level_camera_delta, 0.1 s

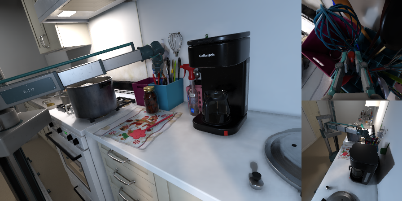R 26 195 1116, -2 75 66, 98 13 -12, 16. Camera 420, -5 32 95, 99 15 0

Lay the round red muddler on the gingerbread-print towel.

R501464484509499501484
